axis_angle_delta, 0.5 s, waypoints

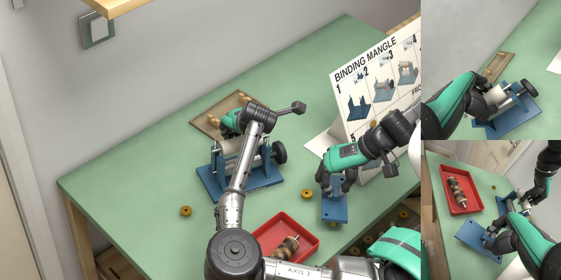R 376 10 899, 0 0 -100, 76 65 0, 9, tips 17 32 126, 24 55 126, 6 56 124, -10 43 56, -22 42 51. L 598 76 935, 2 -8 -100, -91 40 -5, 25, tips 15 -25 124, 21 -66 125, 4 -65 125, -12 -65 122, -27 -66 109. Base. Camera -108 850 1967, 52 -49 -70, -68 -74 1

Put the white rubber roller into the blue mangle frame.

right position: 0.0 0.0 0.1; rotation: 0.01 -0.07 -1.00 0.4; gripper: 0.0; thumb: 0.3 2.0 -0.6; index: -0.3 -1.3 -0.5; middle: -0.1 -0.6 -0.3; ring: 0.0 0.0 0.0; little: 0.1 -0.1 0.1
left position: 0.0 -0.1 -1.3; rotation: 0.30 -0.93 -0.18 0.1; gripper: 1.0; thumb: 0.0 -3.5 -1.4; index: 0.0 1.9 -0.7; middle: 0.0 0.9 -0.3; ring: 0.1 0.7 -0.2; little: 0.0 0.1 0.0
base: 0.0 0.0 0.0
